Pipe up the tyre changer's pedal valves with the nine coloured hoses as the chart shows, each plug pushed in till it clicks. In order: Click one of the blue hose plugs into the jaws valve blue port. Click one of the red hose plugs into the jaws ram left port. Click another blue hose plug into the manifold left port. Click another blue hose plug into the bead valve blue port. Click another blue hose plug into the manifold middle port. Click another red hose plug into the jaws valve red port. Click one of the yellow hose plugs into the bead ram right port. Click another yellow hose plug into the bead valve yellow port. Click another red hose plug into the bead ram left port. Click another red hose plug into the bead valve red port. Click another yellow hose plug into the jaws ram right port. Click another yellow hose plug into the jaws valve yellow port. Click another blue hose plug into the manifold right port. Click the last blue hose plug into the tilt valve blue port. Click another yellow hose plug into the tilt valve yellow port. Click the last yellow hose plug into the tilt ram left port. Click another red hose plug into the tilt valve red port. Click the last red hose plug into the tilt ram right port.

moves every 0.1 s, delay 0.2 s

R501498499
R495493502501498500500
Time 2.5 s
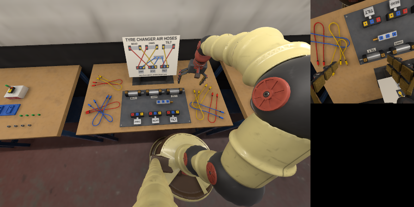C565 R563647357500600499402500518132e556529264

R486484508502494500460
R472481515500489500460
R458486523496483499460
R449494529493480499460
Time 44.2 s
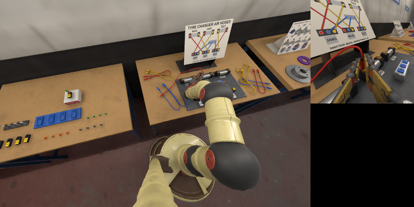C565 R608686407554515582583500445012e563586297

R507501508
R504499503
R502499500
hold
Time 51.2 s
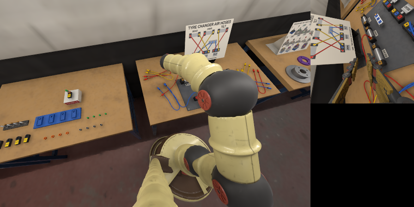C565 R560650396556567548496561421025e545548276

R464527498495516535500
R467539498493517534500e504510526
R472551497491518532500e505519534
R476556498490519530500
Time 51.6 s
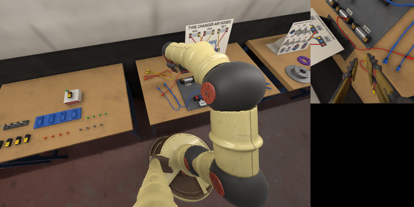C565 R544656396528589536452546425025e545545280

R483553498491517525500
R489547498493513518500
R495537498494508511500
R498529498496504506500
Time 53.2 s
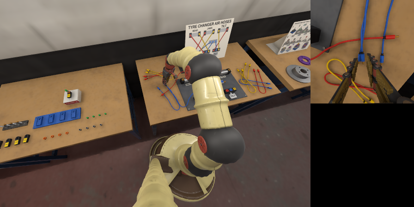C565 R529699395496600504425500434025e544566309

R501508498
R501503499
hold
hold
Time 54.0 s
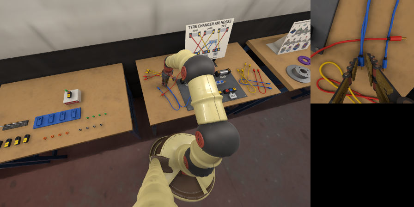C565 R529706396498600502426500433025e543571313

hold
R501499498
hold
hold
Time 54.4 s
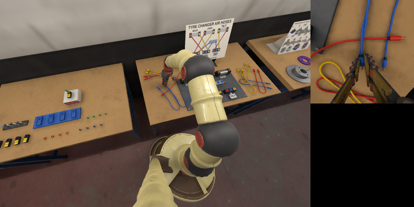C565 R529706396498600502426500433013e543571313

hold
hold
R504495500500503500500
R508491502500507500500
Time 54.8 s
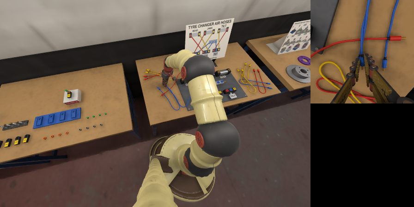C565 R529706396498600502426500433012e543571313

R514491506500514500500
R518495509500519500500
R519501510500520500500
R517505509501518500500
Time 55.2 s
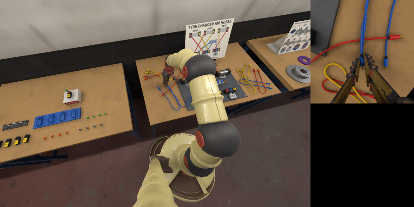C565 R532704397498600502420500440012e545570313

R513508506501514500500
R509509502501509500514
R504505500500504500513
hold
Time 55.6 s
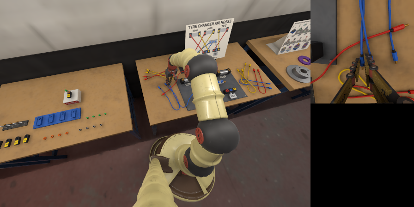C565 R538707400498600503407500462012e547573315

hold
hold
R501499499
hold
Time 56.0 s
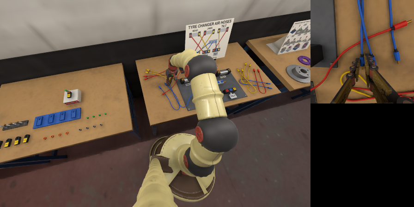C565 R539708401499600503406500466014e548574316

hold
R501497499
R501491499
R500484498501499500500
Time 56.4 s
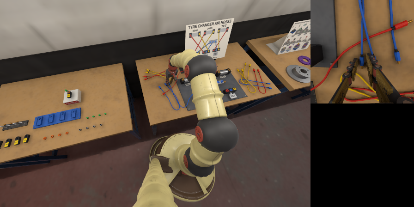C565 R539709401499600503406500465025e548574316

R497477494503497501500
R493475489505494502500
R490473486506492503500
R490473486506492503500
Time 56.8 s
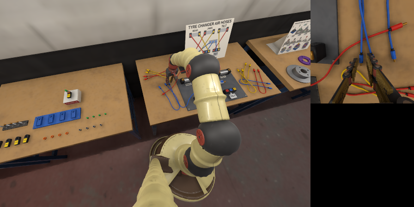C565 R538703399498600505407500463025e548570313

R490473487506492503500
R491476489506492503500
R495483493
R499493496501498501500
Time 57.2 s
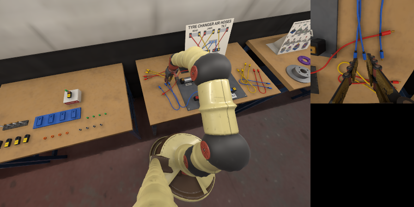C565 R534694396494599513411500454025e548561303

hold
hold
hold
R501510499499497500496
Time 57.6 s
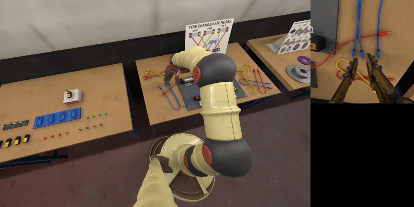C565 R533690394491598516414500450025e548558300

R501523499499495500500
R501533500499494500500
R500531502500494500506
R500525501500496500500
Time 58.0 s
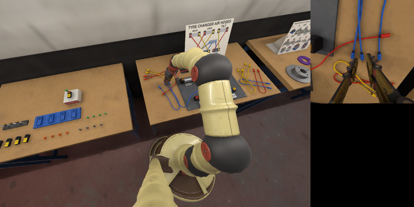C565 R533695395491599514415500447025e548561303

R500519499
R500514499
R500510499
R501506499
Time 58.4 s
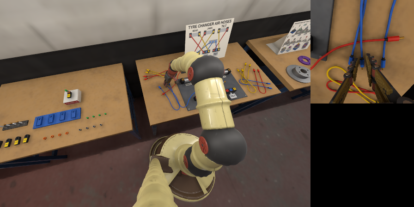C565 R533707395490599513418499442021e548567308

R501501499
hold
hold
R501500499
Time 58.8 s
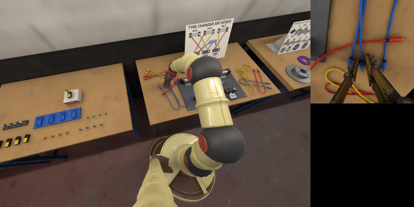C565 R532709395490599513418499442021e548569310

R501499499501500500479
hold
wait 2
R501499499500500500500
hold
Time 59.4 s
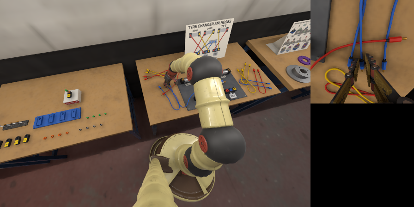C565 R533709395490599513418499442014e548569309

hold
hold
hold
R501495499
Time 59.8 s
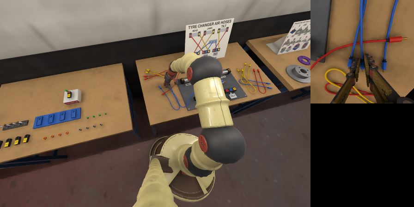C565 R533709395490599513418499442012e548569309

R501491499
R501484499
R501478498
R501471498
R501467498
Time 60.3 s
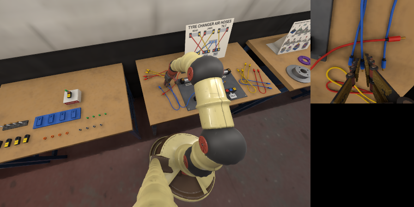C565 R533706395490599513418500442012e548567308

R502466497
R502470497
R502481497
R501491499
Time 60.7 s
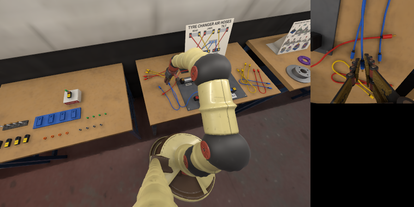C565 R533694395490599514418500442012e548561303

R501498499
hold
hold
R506482498502502501500
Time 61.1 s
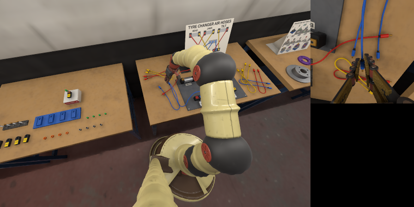C565 R533690395490599513418499442012e549559301

R512464498504504502500
R521446499505510504500
R527441498504516506500
R532438499503522509500
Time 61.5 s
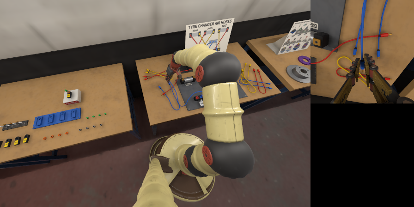C565 R535684394489598516417500444012e550555296

R535438500502526512500
R540439500501529514500
R545444499500531516500
R552453498498533518500
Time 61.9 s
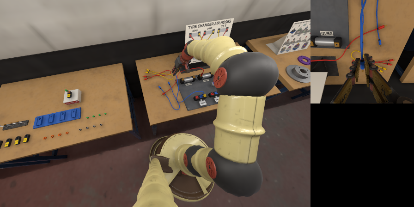C565 R547660395484595525405492469012e556545284

R558465498496536521500
R563481498494537523500
R567493499492537524500
R569498498492536525500
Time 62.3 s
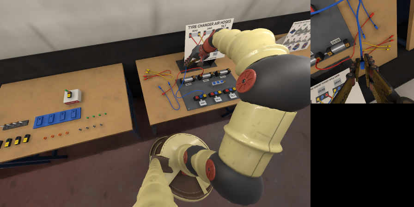C565 R566641395474591533406468514012e563540276

R570499498492536525500
R571498497493535526500
R571499497494533527500
R571499497496532527500
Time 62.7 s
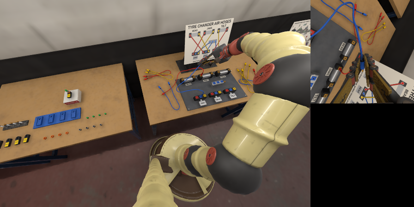C565 R593640394462583540442445559012e575542279

R571499498497531528500
R570501498497529529500
R569505499498528530500
R563518499497525531500
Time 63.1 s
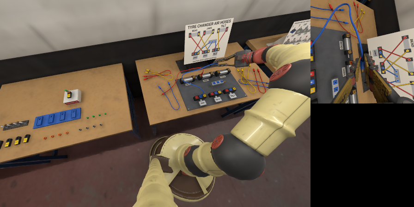C565 R618639394454572552490438578012e592548283

R556533499497522531500
R547548500497519531500
R540555501498517530500
R532559502498514528500
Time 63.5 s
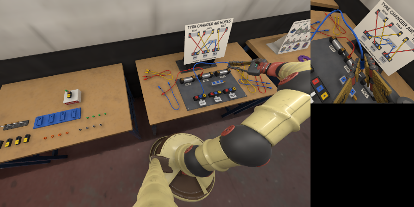C565 R645644393448554566543449575012e612562287

R527559503498512526500
R519554504499510523500
R512547505499508519500
R504537507500505514500
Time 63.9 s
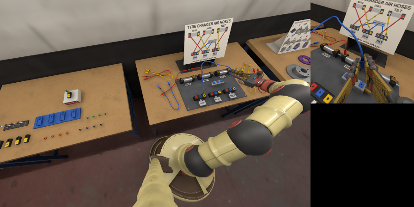C565 R662669394445533577576480563012e629586291

R498528507500502509500
R496516505500501504500
hold
hold
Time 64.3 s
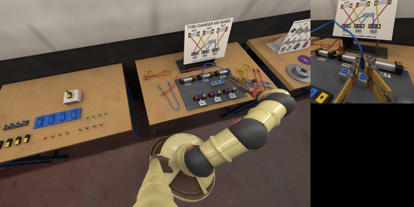C565 R666685396445521581582498557012e636604294

hold
hold
hold
hold
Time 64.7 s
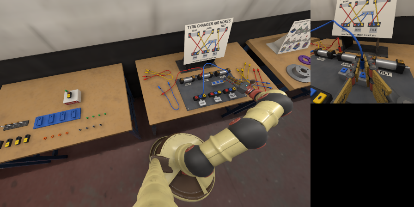C565 R666687397445521581583499556012e637605295

R497498500
R496498500
hold
hold
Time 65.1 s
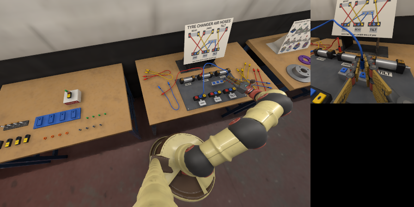C565 R665687397445521581583499556012e637606295

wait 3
R482498491
R465498482
R457500479
R463501483
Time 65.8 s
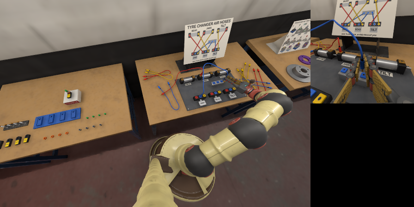C565 R663687396445521581583499556012e635604294

R474505493
R484507502
R490506508
R492503508
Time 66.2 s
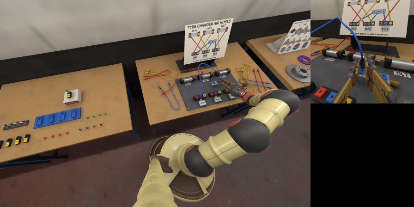C565 R650688391446521581583499556012e631595293

R494500506
R496499502
hold
hold
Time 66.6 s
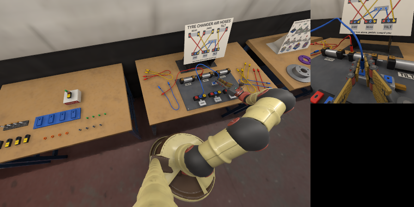C565 R646691393445521581582499557012e629597295

R499498499
hold
hold
hold
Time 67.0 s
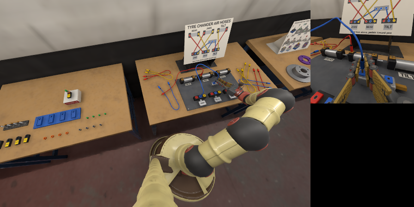C565 R646691394445521581583499556012e629597296

Re496508498
hold
hold
R498498498
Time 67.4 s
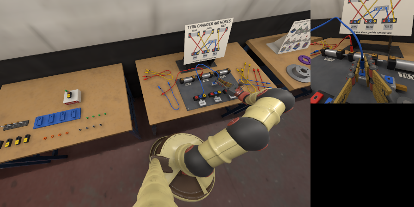C565 R646691394445521581583499556012e629597295

hold
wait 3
R499499499
R499501499
R499502499
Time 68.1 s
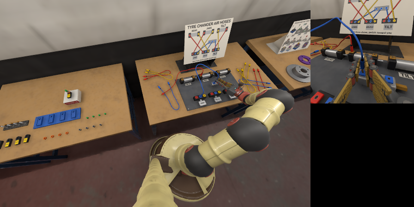C565 R646691394445521581583499556012e629598295

R499502499
R499501499
R499501499
hold
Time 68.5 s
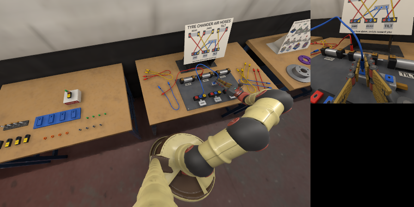C565 R646692394445521581583499556012e629599295

hold
R498500499
R499500499
hold
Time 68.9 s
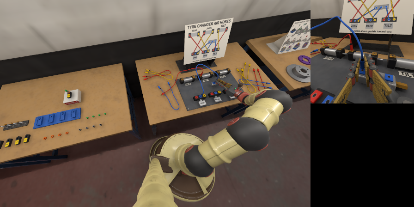C565 R646693394445520581583499556012e629599295

R499500499
hold
hold
R499503499
R499507499
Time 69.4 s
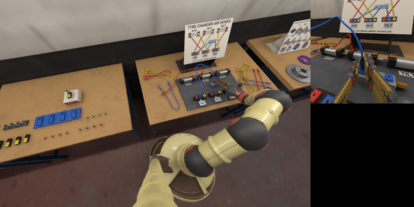C565 R646693394445520581583499556012e630600296

R499510499
R498510499
R498510499
hold
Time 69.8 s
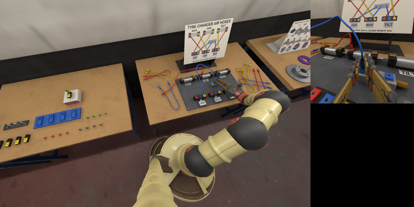C565 R647695394445520581582499557012e630602296

hold
hold
R498502499
R499499499
